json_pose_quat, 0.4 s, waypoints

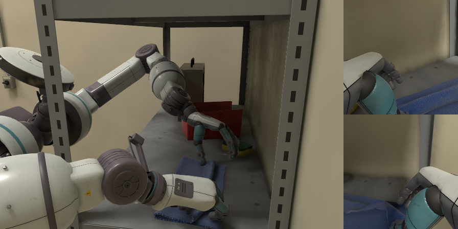R 715 -286 32, 10 60 -80, 99 -3 10, 37, tips 22 29 154, 31 87 155, 6 86 154. L 745 -17 39, 23 -42 -88, -95 10 -29, 74, tips 22 -12 154, 31 -108 156, 6 -103 156. Camera 752 -858 431, -17 94 -28, 98 18 -1
{"right": {"position": [0.715, -0.286, 0.032], "rotation": [0.186, -0.670, -0.670, -0.260], "gripper": 0.037, "thumb": [0.022, 0.029, 0.154], "index": [0.031, 0.087, 0.155], "middle": [0.006, 0.086, 0.154]}, "left": {"position": [0.745, -0.017, 0.039], "rotation": [0.052, 0.624, -0.741, 0.243], "gripper": 0.074, "thumb": [0.022, -0.012, 0.154], "index": [0.031, -0.108, 0.156], "middle": [0.006, -0.103, 0.156]}}

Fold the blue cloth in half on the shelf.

{"right": {"position": [0.742, -0.290, 0.035], "rotation": [0.141, -0.651, -0.681, -0.304], "gripper": 0.050, "thumb": [0.022, 0.018, 0.153], "index": [0.030, 0.089, 0.155], "middle": [0.006, 0.089, 0.154]}, "left": {"position": [0.774, -0.022, 0.040], "rotation": [0.046, 0.621, -0.741, 0.252], "gripper": 0.094, "thumb": [0.021, 0.004, 0.151], "index": [0.030, -0.110, 0.155], "middle": [0.006, -0.110, 0.155]}}
